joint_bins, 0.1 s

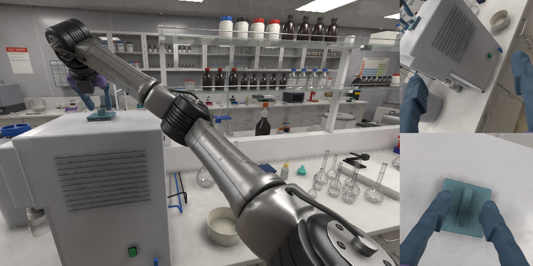R joints 107 30 -68 53 -132 106 54, 670 -401 570, 43 -42 -80, -71 -71 0, 35. L joints 66 35 -24 111 -72 77 -41, 433 89 551, 8 -93 -35, -90 8 -43, 100. Torso joints 328. Camera 90 -80 662, 51 -80 -31, -85 -53 0

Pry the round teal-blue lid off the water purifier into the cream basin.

127 129 128 128 128 127 128 89 128 128 128 128 128 128 128 255 128
